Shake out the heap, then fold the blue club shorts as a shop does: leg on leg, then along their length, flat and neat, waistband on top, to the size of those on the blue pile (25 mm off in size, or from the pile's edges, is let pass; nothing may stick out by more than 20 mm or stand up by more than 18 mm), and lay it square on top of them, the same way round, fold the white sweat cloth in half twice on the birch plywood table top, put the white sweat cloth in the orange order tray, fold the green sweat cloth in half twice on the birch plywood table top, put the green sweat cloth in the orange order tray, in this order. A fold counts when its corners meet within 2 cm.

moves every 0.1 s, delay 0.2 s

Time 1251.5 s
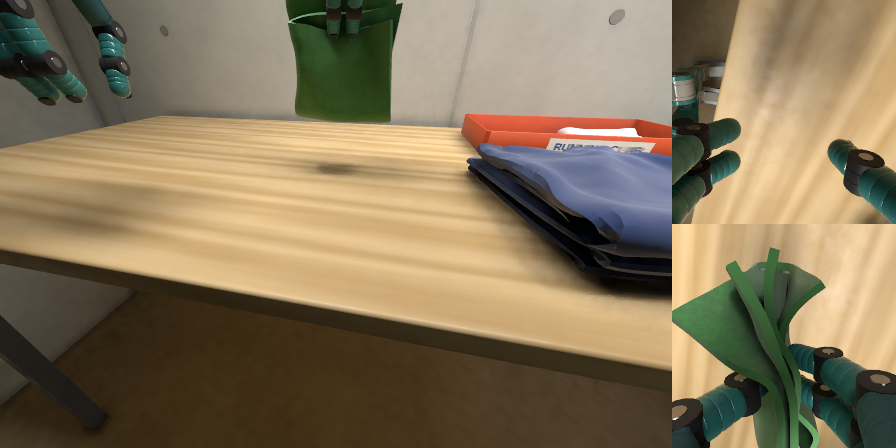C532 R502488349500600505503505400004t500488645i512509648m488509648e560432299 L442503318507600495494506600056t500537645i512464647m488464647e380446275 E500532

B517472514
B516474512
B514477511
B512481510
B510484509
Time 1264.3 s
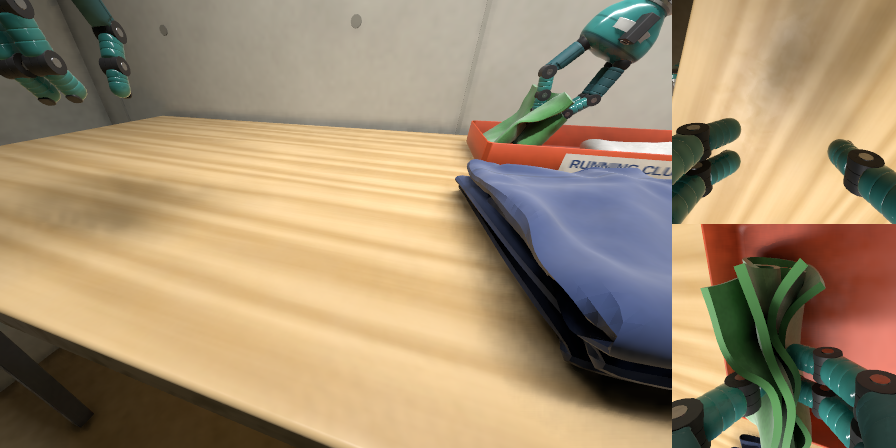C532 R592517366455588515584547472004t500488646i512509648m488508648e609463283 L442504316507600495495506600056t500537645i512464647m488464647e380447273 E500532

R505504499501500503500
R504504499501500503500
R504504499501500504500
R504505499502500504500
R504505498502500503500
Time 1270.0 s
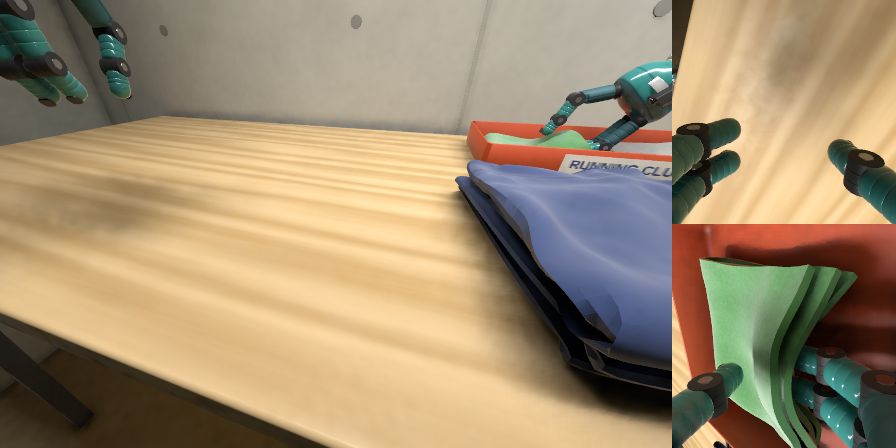C532 R602528365434572521569569478027t500465646i512510647m488508647e602474290 L442502317507600495494506600056t500537645i512464647m488464647e380445273 E500532

R506500498
R506500498500500498500
R506500499499500498500
R505499499499500497500
R505498499499500497500
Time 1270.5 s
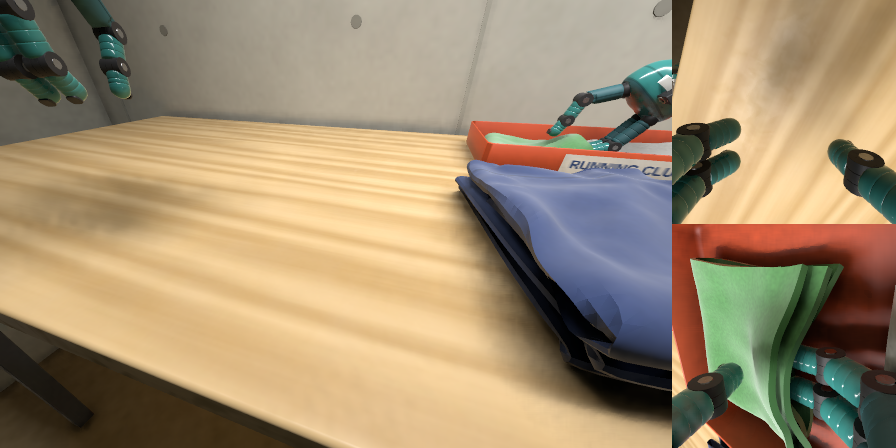C532 R605528364437575520571567478027t500465646i512510647m488508647e602473290 L442502317507600495494506600056t500537645i512464647m488464647e380445273 E500532

R505498499499500497500e507496496
R505497499499500496500e512494495
R505497498499500496500e512494494
R504497498499500497500e510494494
R504497498499500497500e509494495
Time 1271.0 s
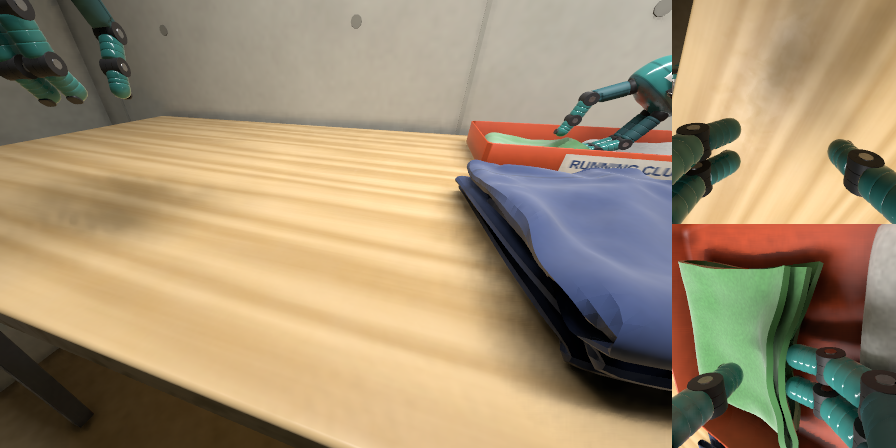C532 R608527364441579519575561476027t500465646i512510647m488508647e606471288 L442502317507600495494506600056t500537645i512464647m488464647e380445273 E500532

R503497499499500497500e507495496
R502497500499500498500
hold
hold
hold
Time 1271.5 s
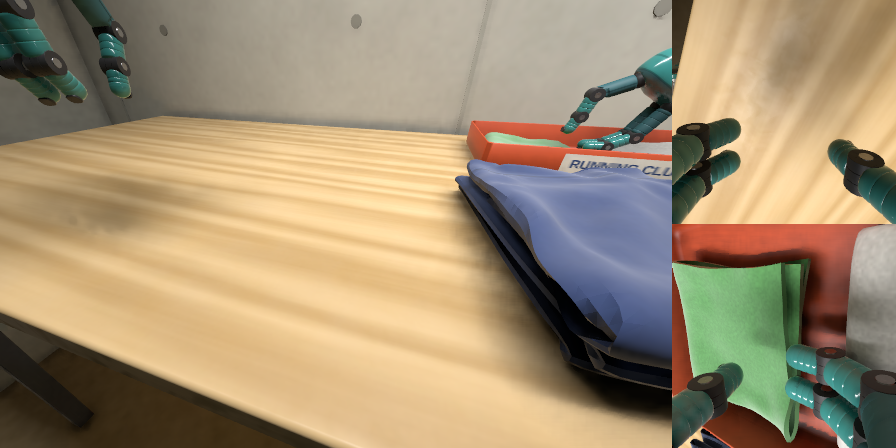C532 R610528360446582518578557474027t500465646i512510647m488508647e607471283 L442504316507600495495506600056t500537645i512464647m488464647e380447273 E500532

R501495500501500498500
R502489501502501495500
R503485502503501492500
R503483503505500490500
R503483506506501490500
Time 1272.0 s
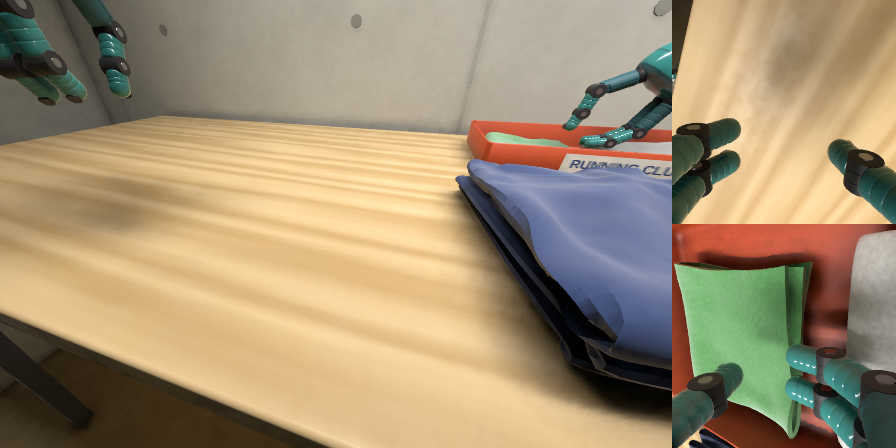C532 R611524360452585520581552475027t500465646i512510647m488508647e614467278 L442504316507600495495506600056t500537645i512464647m488464647e380447273 E500532

R502485507507501490500
R501488509507501490500
R501488511508501490500
R501492510506501492500
R501495508504501494500
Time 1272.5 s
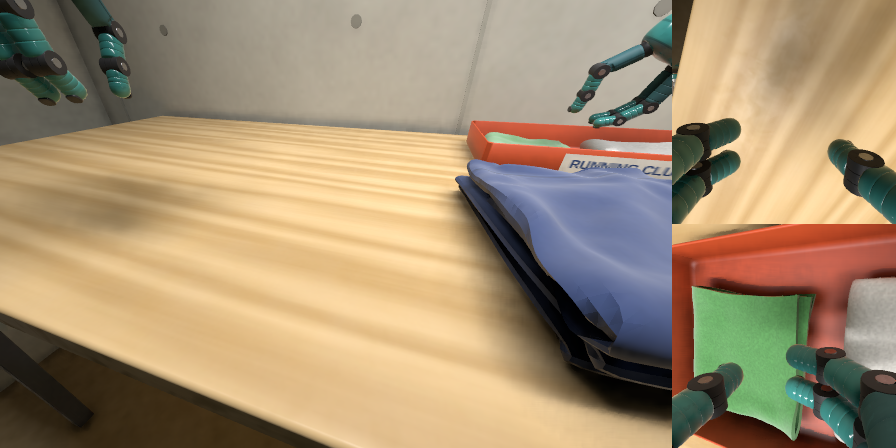C532 R612517365469590532590539479027t500465646i512510647m488508647e619459272 L442504316507600494495506600056t500537645i512464647m488464647e380447273 E500532

R500498505
R500499501501500499500
R500500500
hold
hold
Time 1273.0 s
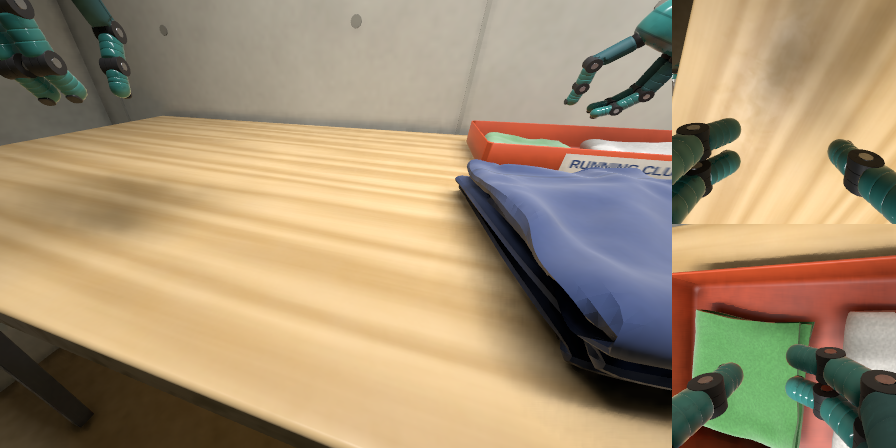C532 R613515367474590536592534480027t500465646i512510647m488508647e620457272 L442504316507600495495506600056t500537645i512464647m488464647e380447273 E500532

R500500500499503501500
R499501501497506503500
R498501502496508505500
R498501503495510506500
R498502504494513506500
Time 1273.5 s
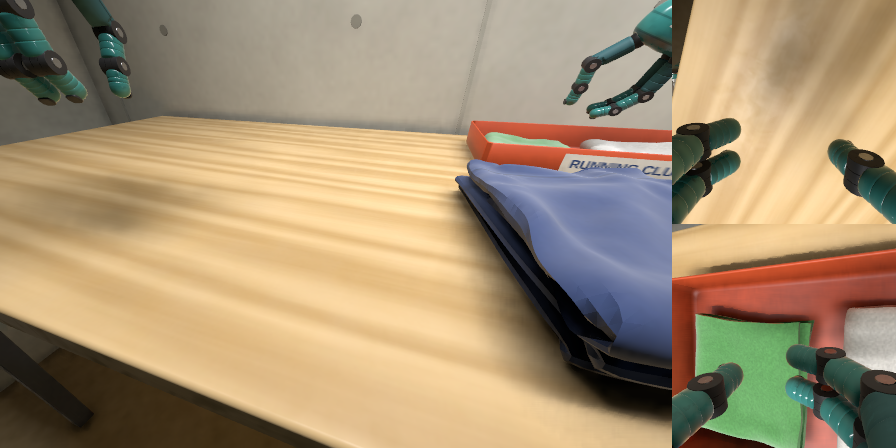C532 R612516367473590535588537472027t500465646i512510647m488508647e618458273 L442504316507600495495506600056t500537645i512464647m488464647e380447273 E500532

R497503504493514507500
R497504505493514507500
R497505505493513507500
R497507506494514507500
R498507506494514507500
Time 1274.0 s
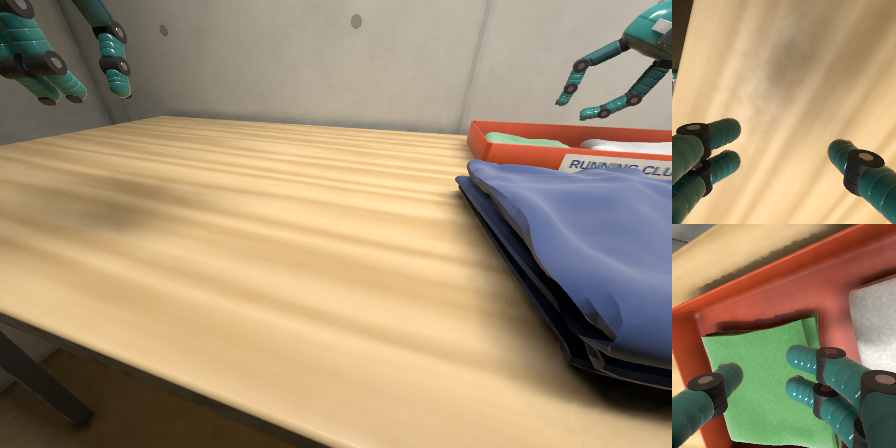C532 R611518370470590530573543446027t500465646i512510647m488508647e613460279 L442504316507600495495506600056t500537645i512464647m488464647e380447273 E500532

R498508506493514507500
R497509507494513507500
R497512507496512504500
R497513506498512502500
R497512505500509500500
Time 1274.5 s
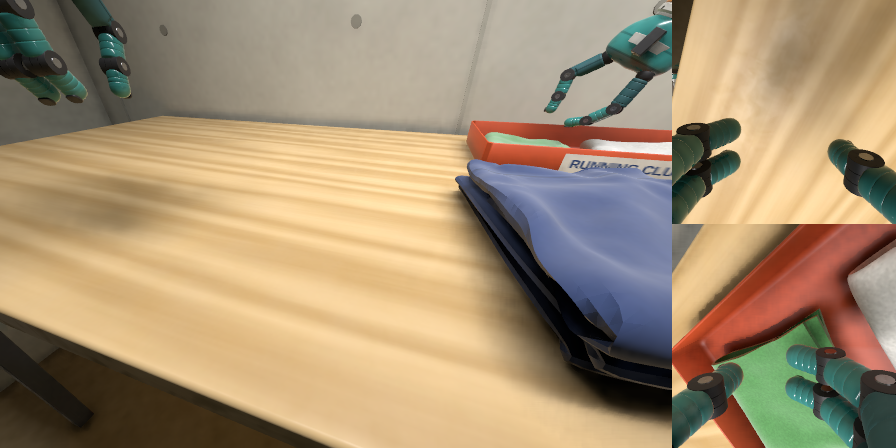C532 R609523373467590530549543425027t500465646i512510647m488508647e606465285 L442504316507600494495506600056t500537645i512464647m488464647e380447273 E500532

R499509503500506500500
R499506502500503500500
R500502501
hold
hold
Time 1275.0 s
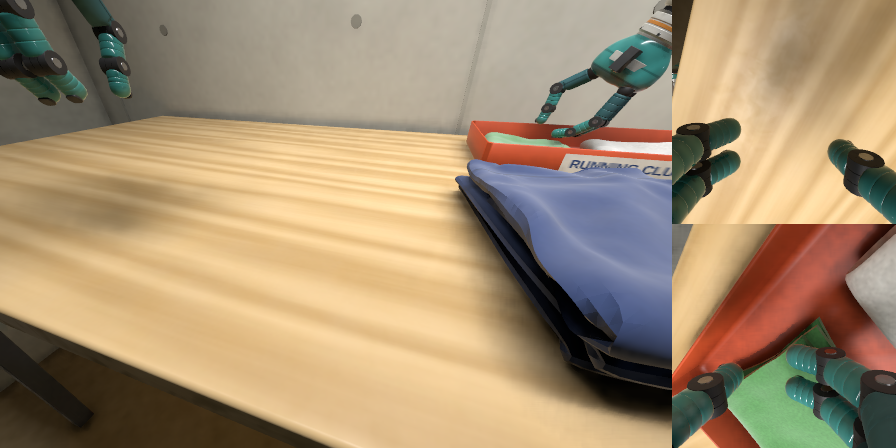C532 R609527375469589532543543421027t500465646i512510647m488508647e607466284 L442504316507600494495506600056t500537645i512464647m488464647e380447273 E500532

hold
R499502501
R499504501
R499504501
R500504501
R499504501
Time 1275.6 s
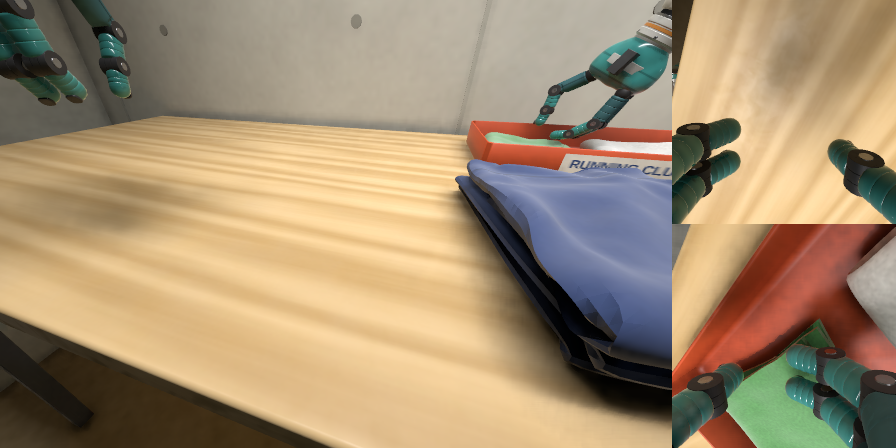C532 R608528375469589532543543421027t500465646i512510647m488508647e606467285 L442504316507600494495506600056t500537645i512464647m488464647e380447273 E500532

R500504501
R500504501
R500505500
R500504500
R500504500
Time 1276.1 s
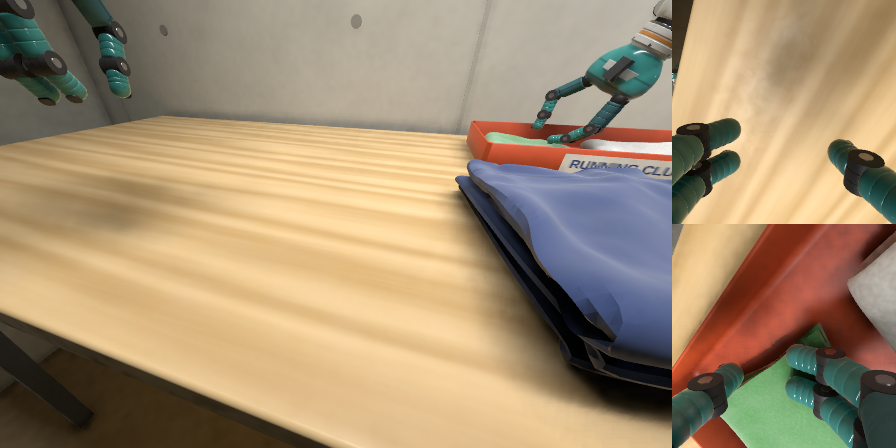C532 R608530375469589532543543421027t500465646i512510646m488508647e605468286 L442504316507600495495506600056t500537645i512464647m488464647e380447273 E500532

R500505500
R500505500
R500505500
R500505500
R500500500
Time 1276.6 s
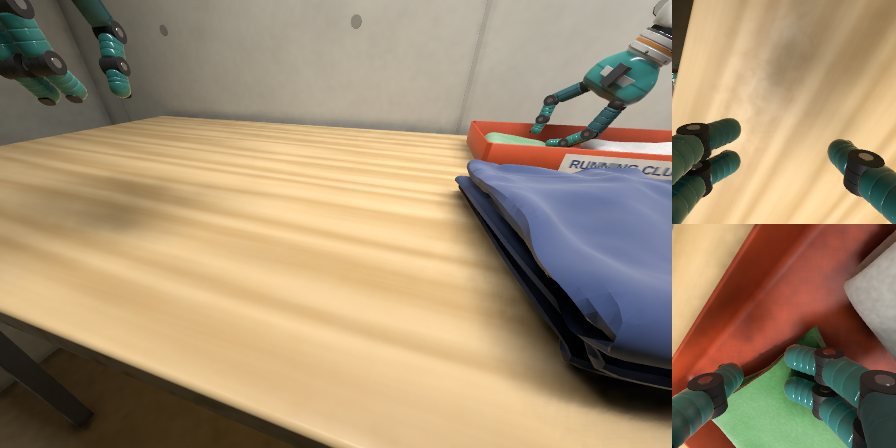C532 R608532375469589532543544421026t500465646i512508646m488507646e604470286 L442504316507600495495506600056t500537645i512464647m488464647e380447273 E500532

hold
hold
hold
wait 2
R500502501
hold
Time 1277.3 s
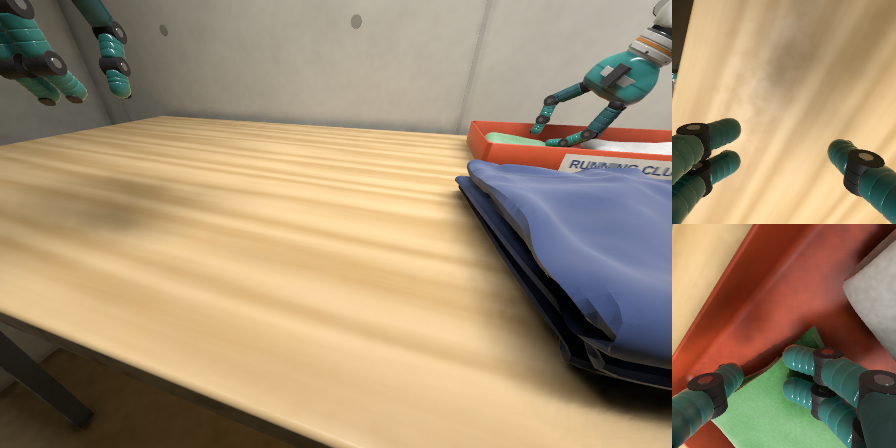C532 R608532375469589532543543421025t500465646i512508646m488506646e605469286 L442504316507600495495506600056t500537645i512464647m488464647e380447273 E500532

hold
R500502500
hold
hold
hold
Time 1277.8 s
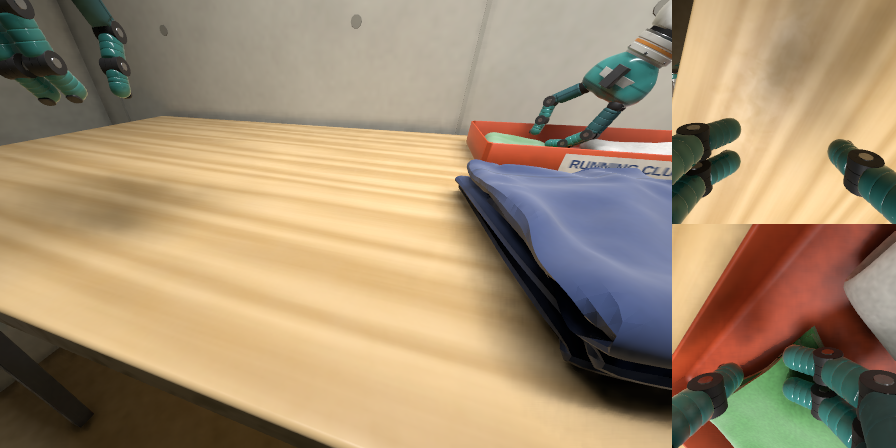C532 R608532375469589532543544421025t500465646i512507646m488506646e604470286 L442504316507600495495506600056t500537645i512464647m488464647e380447273 E500532

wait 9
R500496500
R501490500500501500500
R500488499
R500488498
R499487497
R497488495
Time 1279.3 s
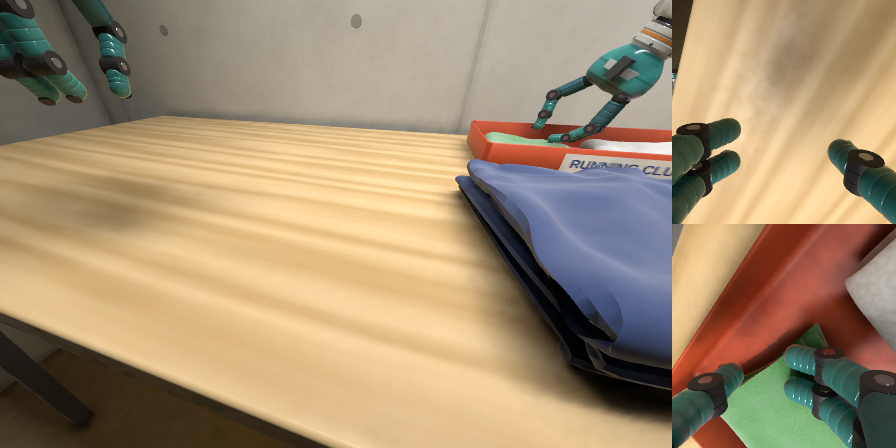C532 R608528375469589532543543421026t500465646i512509646m488507646e607467284 L442504316507600494495506600056t500537645i512464647m488464647e380447273 E500532

R498493496
hold
R499501500500500500500
hold
hold
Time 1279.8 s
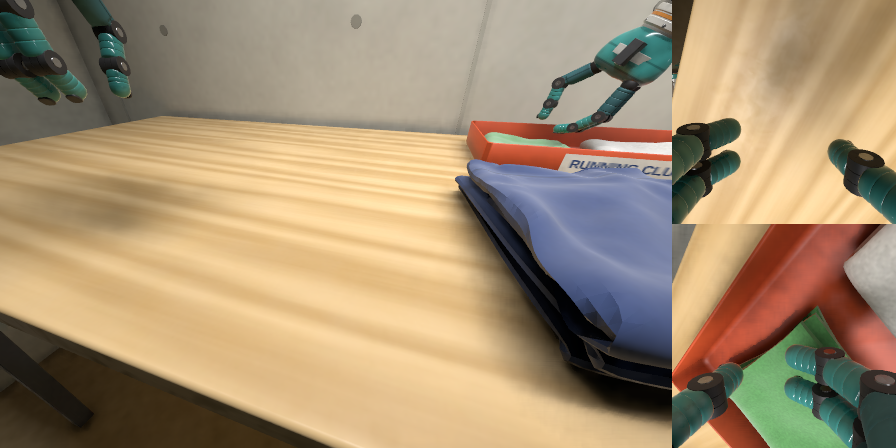C532 R607524374469589533543544421026t500465646i512509646m488507646e610464282 L442504316507600495495506600056t500537645i512464647m488464647e380447273 E500532

R500494497499503499500t500509499i500516500m500516500
R500487494499507497500t500501499i500525500m500524500
R501480492498511495500t500491499i500530500m500530500
R500476489498513494500t500479500i500530500m500532500
R500475487498516494500t500474500i500529500m500531500
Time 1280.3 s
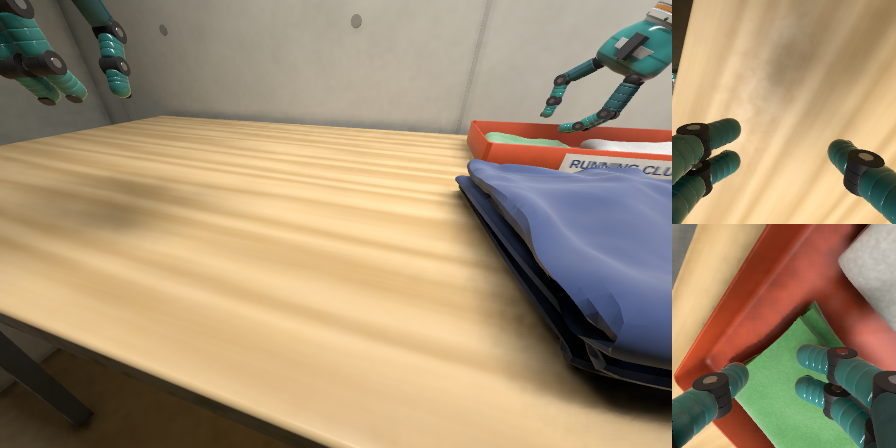C532 R608520371476591534537540416046t500466645i512530647m488528647e614459278 L442504316507600495495506600056t500537645i512464647m488464647e380447273 E500532

R500476486497517494500t500478500i500524499m500525499
R501478487496518496500t500485500i500515499
R502481488496518499500t500493500
R502484488496518502500m500503500
R501485488496518503500
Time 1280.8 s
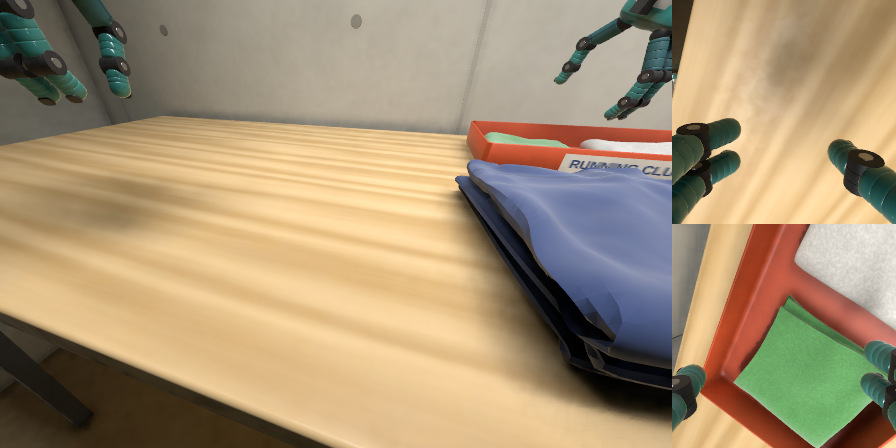C532 R608508365494594534514534407107t500437646i512562646m488561647e619448271 L442504316507600494495506600056t500537645i512464647m488464647e380447273 E500532

R501485488496519503500
R501487488496519503500
R502488488496518503500
R502488488496518503500
R501488489496518504500
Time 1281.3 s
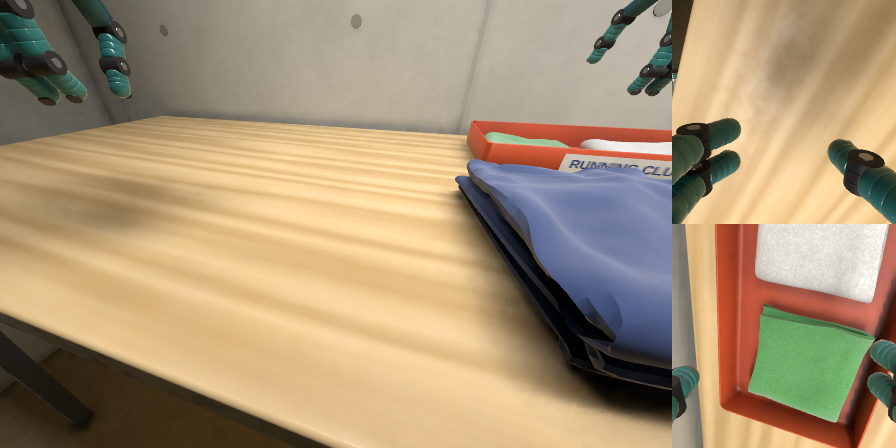C532 R609500358500596528480527406110t500435646i512563646m488563647e620443268 L442504316507600494495506600056t500537645i512464647m488464647e380447273 E500532

R501490489496518504500e499490497
R501490490496518503500e499491496
R501490490496518503500
R501491489496519503500
R501492490496519503500
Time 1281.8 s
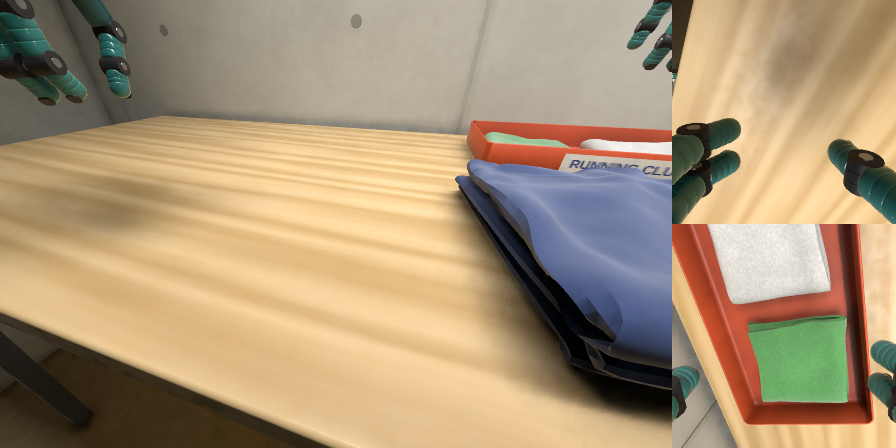C532 R610494351502598520444518419110t500435646i512563646m488563647e620439266 L442504316507600494495506600056t500537645i512464647m488464647e380447273 E500532

R500493490496518502500
R499493491496518501500
R499492491495518501500
R500492491495518501500
R500493491495518501500
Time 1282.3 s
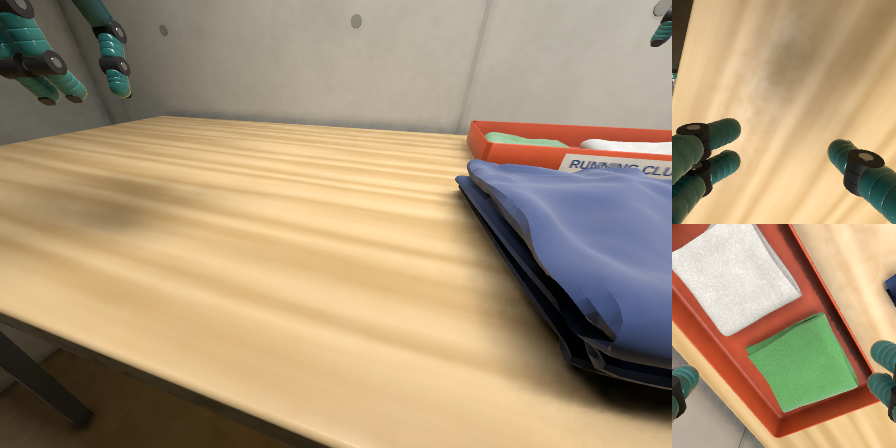C532 R610490346504599513421511440110t500435646i512563646m488563647e620437265 L442504316507600495495506600056t500537645i512464647m488464647e380447273 E500532

R500493491495518502500
R500494491495518502500
R500494492495518501500
R499494492495519501500
R499494492496519501500
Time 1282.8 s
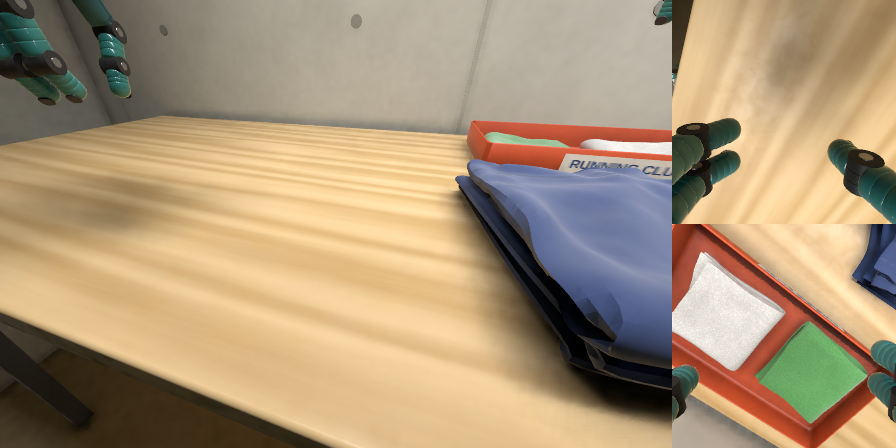C532 R610486341503600503405504469110t500435646i512563646m488563647e618436266 L442504316507600495495506600056t500537645i512464647m488464647e380447273 E500532

R499495492496518501500
R500496492495518501500
R499496493495518502500
R499496493495518502500e497496502
R499497493496516501500e498495500
